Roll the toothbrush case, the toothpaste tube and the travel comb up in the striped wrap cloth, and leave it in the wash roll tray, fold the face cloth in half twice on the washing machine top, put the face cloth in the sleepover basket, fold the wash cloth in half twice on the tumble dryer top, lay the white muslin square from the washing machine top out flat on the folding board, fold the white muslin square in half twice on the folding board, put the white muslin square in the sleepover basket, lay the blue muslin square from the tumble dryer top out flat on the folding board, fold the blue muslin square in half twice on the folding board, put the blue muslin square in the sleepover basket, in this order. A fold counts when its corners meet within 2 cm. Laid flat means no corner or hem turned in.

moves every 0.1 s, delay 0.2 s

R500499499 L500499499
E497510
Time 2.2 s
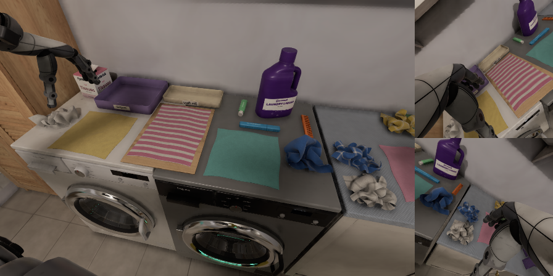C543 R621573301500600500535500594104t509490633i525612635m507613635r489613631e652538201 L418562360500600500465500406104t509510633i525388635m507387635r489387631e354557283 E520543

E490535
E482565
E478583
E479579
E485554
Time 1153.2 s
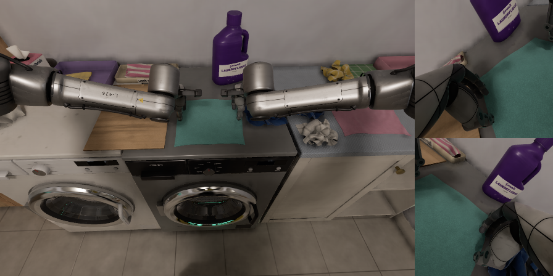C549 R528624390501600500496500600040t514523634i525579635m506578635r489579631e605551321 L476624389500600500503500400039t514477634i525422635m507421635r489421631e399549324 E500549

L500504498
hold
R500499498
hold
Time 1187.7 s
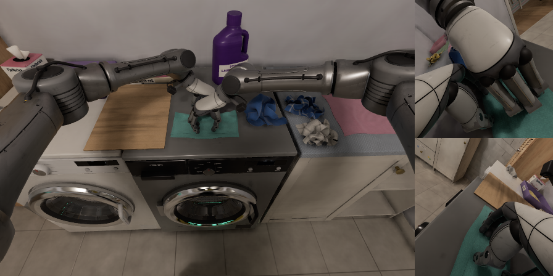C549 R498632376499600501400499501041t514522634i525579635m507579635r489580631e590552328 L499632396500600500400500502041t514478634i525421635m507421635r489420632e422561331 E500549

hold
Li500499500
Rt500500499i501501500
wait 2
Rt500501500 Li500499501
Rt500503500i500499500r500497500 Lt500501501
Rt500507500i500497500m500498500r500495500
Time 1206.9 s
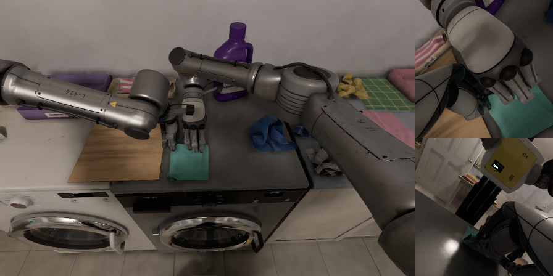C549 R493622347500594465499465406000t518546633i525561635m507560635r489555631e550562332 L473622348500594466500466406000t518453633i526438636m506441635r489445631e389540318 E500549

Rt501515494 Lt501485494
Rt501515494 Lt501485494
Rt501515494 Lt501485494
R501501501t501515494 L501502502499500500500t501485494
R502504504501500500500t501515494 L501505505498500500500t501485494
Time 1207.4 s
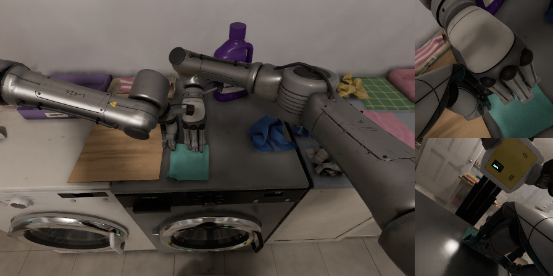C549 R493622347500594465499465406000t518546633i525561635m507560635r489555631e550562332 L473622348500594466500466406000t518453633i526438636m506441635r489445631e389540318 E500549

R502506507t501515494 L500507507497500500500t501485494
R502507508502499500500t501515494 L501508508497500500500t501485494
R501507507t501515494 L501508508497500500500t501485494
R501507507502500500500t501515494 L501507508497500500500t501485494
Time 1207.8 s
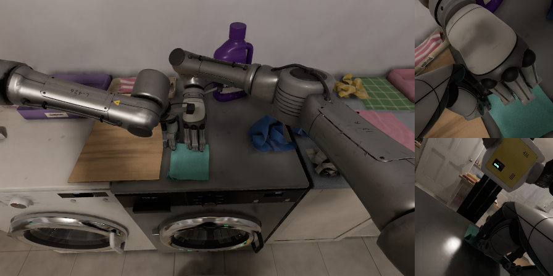C549 R493624349500594466499466406000t518546633i525561635m507560635r489555631e548563332 L473624349500593463500463407000t518453633i526438636m506441635r489445631e390541319 E500549

R501507507t501515494e480500497 L501507508497500500500t501485494
R501507507t501515494e477496495 L501507508497500500500t501485494
R501504505t501515494e480497496 L500505506498500500500t501485494
Rt501515494e488499497 Lt501485494
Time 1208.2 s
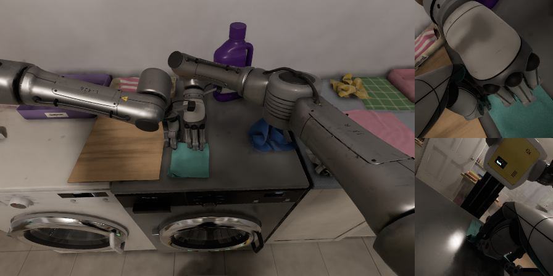C549 R493627353500594467500467406000t518546633i525561635m507560635r489555631e542564331 L473628353501591458499458409000t518454633i526438636m506441635r489445631e392543320 E500549

Rt501515494 Lt501485494
R502499497501500500500t501515494 Lt501485494
Rt501515494 Lt501485494
Rt501515494 Lt501485494
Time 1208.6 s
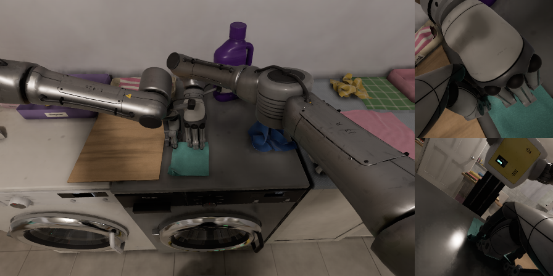C549 R493628355500595467500467405000t518546633i525561635m507560635r489555631e539562330 L473629355501590456499456410000t518454633i526438636m506441635r489445631e393544321 E500549

Rt501515494 Lt501485494
Rt501515494 L501499499t501485494
Rt501515494 Lt501485494
R502498497t501515494 Lt501485494
Rt501515494 Lt501485494
Rt501515494 Lt501485494
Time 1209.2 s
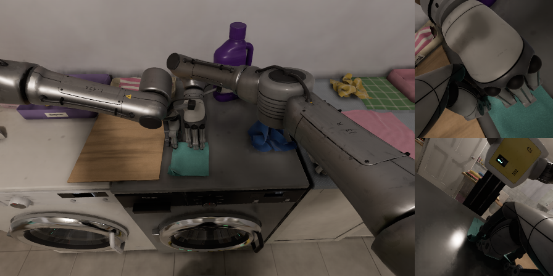C549 R493629355500595468500468405000t518546633i525561635m507560635r489555631e539562330 L473629355501590457499457410000t518454633i526438636m506441635r489445631e393544321 E500549

Rt501515494 Lt501485494
Rt501515494 Lt501485494
Rt501514495m500495498 Lt501486494
R502498498502500500500t500508497i499492497m500497498r500502500 L501498499501500501500t500492497i498509497m500502499r500498500
R501497498t499498500i499499499m500501499r500506500 L500497499503500501500t499502500i499503499m500498500r500494500
R501497498503500500500t498491501i500503500m500504500r500508500 L501497499504500500500t498510501i499498499m500494500r500492500
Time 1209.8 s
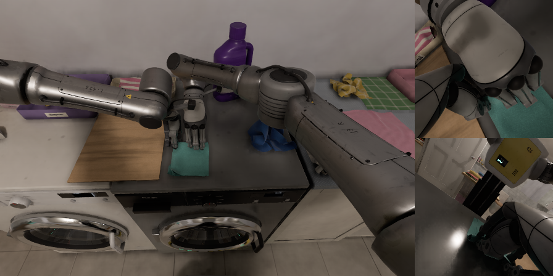C549 R493628354500595468500468405000t518546633i525561635m507560635r489555631e540562330 L473629355501590457499457410000t518454633i526438636m506441635r489445631e393544321 E500549

R501497498i500503501m500503501 L500497499503500500500t499508501i499500499m500497500
R501497499503499501500t498490501i500506501m500505501r500507500 L500497499503500500500t498509501i500495500m500495500r500494500
R501496499503500501500t499496500i500503500m500503500r500504500 L501497500504500501500t499504501i500497501
R502495499503500500500t499496501i500505500m500505500r500506500 L501496500504500501500t499505500i500494500m500494500r500494500
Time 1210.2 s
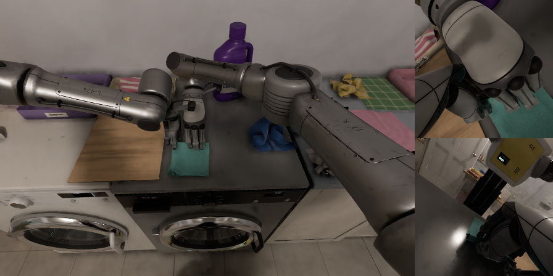C549 R493628354500596471500471404009t517538634i525563635m507564635r489563631e542561331 L473628355500592460500460408008t517461634i525437635m506437635r489438631e392544320 E500549

R501494499503500500500t500499500i500502500m500502500r500502500 L501495500504500500500t500502500i500498500m500498500r500497500
R501494499504500500500t499496500i500504500m500504500r500504500 L501494499504500500500t499504500i500495500m500496500r500495500
R501493499504500500500t500499500i500501500m500501500r500501500 L501493499504500500500t500502500i500498500m500498500r500498500
R502489499504500501500t499496500i500504500m500504500r500504500 L500489499505500500500t499505500i500495500m500495500r500495500
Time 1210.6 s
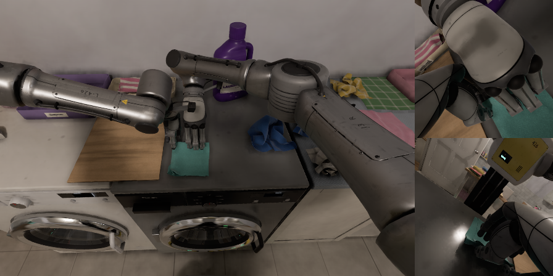C549 R493626355500597476500476403020t516533634i525569636m507568635r489569631e545559332 L473627356500594466500466406019t516467634i525432635m507432635r489431631e391544320 E500549

R503483498505500501500t500498500i500502500m500502500r500502500 L499484499506500500500t500502500i500499500m500498500r500499500
R504477498506500500500t499495500i500505500m500505500r500505500 L499477499508500500500t499504500i500496500m500496500r500496500e495488496
R504476498506500500500t499493500i500507500m500507500r500507500e512480502 L499476499508500500500t499506500i500494500m500494500r500494500
R502485499 L499485498r500494500
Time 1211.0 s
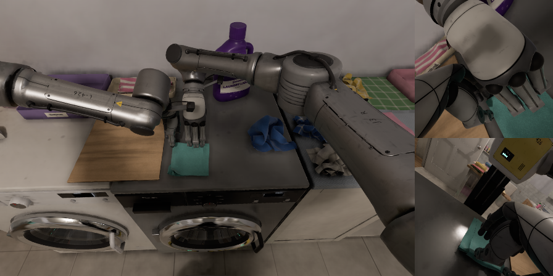C549 R493622355499598482500482402026t515529634i525572636m507572635r489572631e550555333 L472623356500596473500473404027t515471634i525428635m507428635r489427631e390542319 E500549

R501495499501500500500 L500495498
Rt500499500
hold
hold
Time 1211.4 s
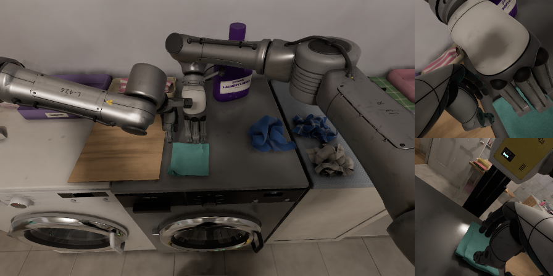C549 R494616356500599488500488401040t514523634i525579636m507578635r489579631e554549334 L472617356500598480500480402038t514476634i525422635m507422635r489421631e388539318 E500549

hold
hold
hold
R505498497500507500500 L498498498501502500500
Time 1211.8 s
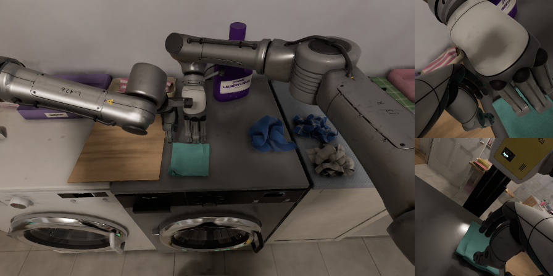C549 R494616356500599488500488401040t514523634i525579636m507579635r489579631e554549334 L472617356500598479500479402039t514477634i525422635m507422635r489421631e388538317 E500549

R509496495500514501500 L494497498503503500500
R511495494499517501500 L493496497503504500500
R511495493499518501500 L493496497502504500500
R510495493499518500500e528495498 L492497498502504500500
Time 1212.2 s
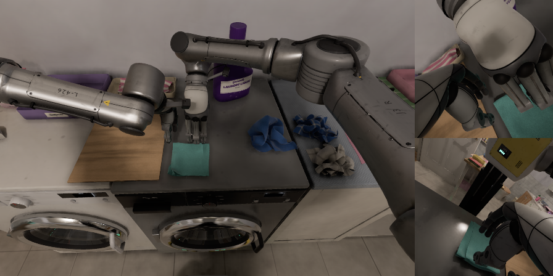C549 R496616355499599488491488401040t514523634i525579636m507579635r489579631e560549334 L470616356500598481497481402039t514477634i525422635m507422635r489421631e387538316 E500549

R510495494499517501500 L492498499503504500500
R509495494499517501500 L492497498503504499500
R510495493499517501500 L492497498502504499500
R510495493500517501500 L492497498502504500500
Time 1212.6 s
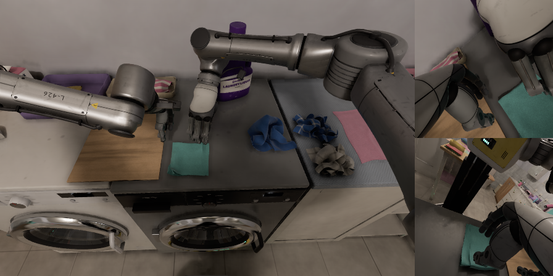C549 R499613353495599488466487407040t514523634i525579636m507579635r489579631e572546333 L467614356499599485491485402039t514477634i525422635m507422635r489421631e382538313 E500549

R510495493500518501500e529493493 L493497498503504500500
R510495493499517501500 L492497498503504500500
R510495493499517501500 L492497497502504500500
R509496493499517501500 L492498497502504499500
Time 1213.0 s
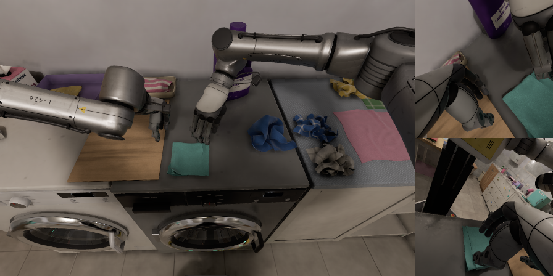C549 R502612350492599489444487419040t514523634i525579636m507579635r489579631e586544330 L463614356499599489485489402039t514477634i525422635m507422635r489421631e377538309 E500549

R509496494499517501500 L492497498503504499500
R509497494499517501500e523492489 L491496499503504500500
R507499495500517502500 L492497498503504500500
R505500496500517503500 L494498497503504499500
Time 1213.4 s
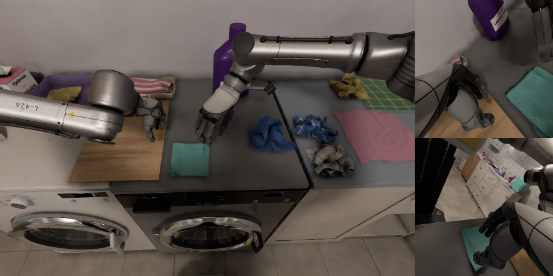C549 R506611348488599491425485435040t514523634i525579636m507579635r489579631e597541325 L459613355499600492479492402039t514477634i525422635m507422635r489421631e373538305 E500549

R504502496500517503500 L496499496502504499500
R504502496500516503500 L497500497502504499500
R504502496500517504500 L498501496503504499500
R504503497500517504500e514491490 L498501496503504499500
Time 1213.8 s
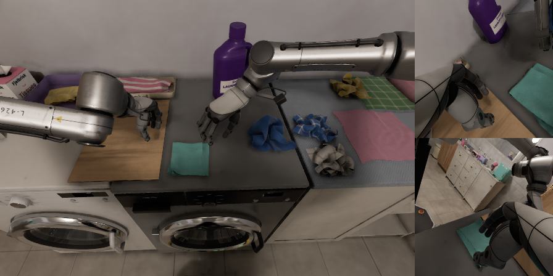C549 R508611347484598494412483456040t514523634i525579636m507579635r489579631e607538320 L457612355499600496473496404039t514477634i525422635m507422635r489421631e369538301 E500549

R504503497500517503500e511487491 L497501496503504499500
R504503497501517503500e508485492 L497500496503504499500
R503503496501517503500 L497501495503503499500
R503502496500516503500 L497501496503503498500
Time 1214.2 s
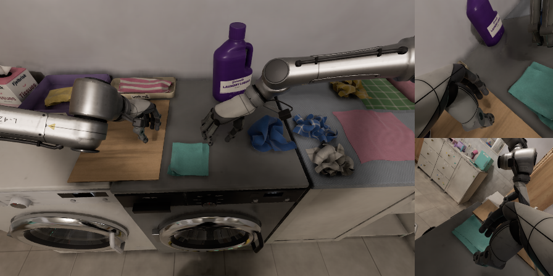C549 R509613346478598498405478480040t514523634i525579636m507579635r489579631e613534316 L455613354500600501468501405039t514477634i525422635m507422635r489421631e366539298 E500549

R502502495500516503500 L497501496503504498500
R501502494500516503500 L497501496503504499500
R502501495500517503500 L497500496503504499500
R503502497501517503500 L496501496503504499500
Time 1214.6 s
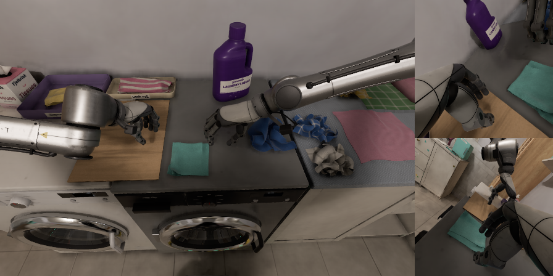C549 R510614346474597504404474504040t514523634i525579636m507579635r489579631e611521314 L454614353503600505463505407039t514477634i525422635m507422635r489421631e363541294 E500549

R504503497501517502500 L497501496503504499500
R504503497501517502500 L499500496503503499500
R504503497500517502500 L499500496502503499500
R503503497500517502500 L498501496503504499500
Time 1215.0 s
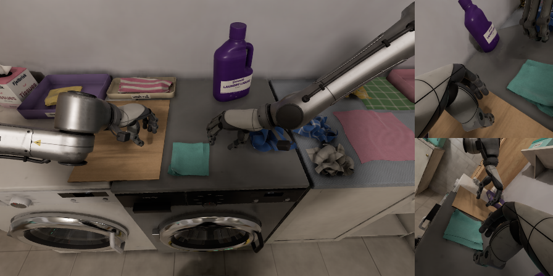C549 R511615345471595511409469527040t514523634i525579636m507579635r489579631e594502316 L453614352504599509457510410039t514477634i525422635m507422635r489421631e361542291 E500549

R502503497500516502500 L498501496503504499500
R501502497500510501500
L500499498
hold
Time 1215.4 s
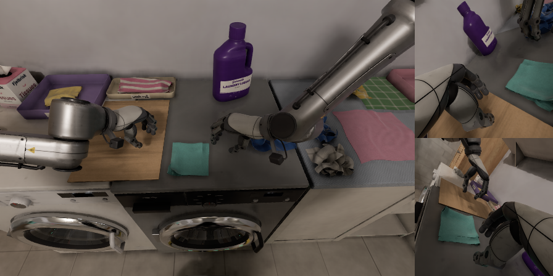C549 R512616344471594518420466549040t514523634i525579636m507579635r489579631e584498318 L452615351506599513453514413039t514477634i525422635m507422635r489421631e359543287 E500549

L501499499
hold
hold
L500499500
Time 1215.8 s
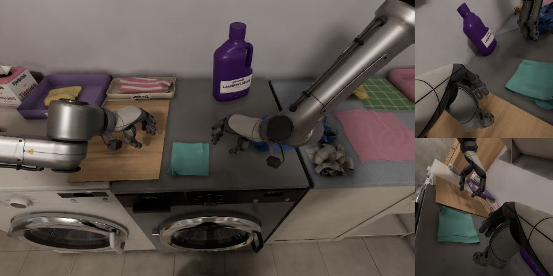C549 R513616344471594519421466551040t514523634i525579636m507579635r489579631e583498319 L452615350507599513453514413039t514477634i525422635m507422635r489421631e358543287 E500549

R500500499
hold
hold
R500499499
hold
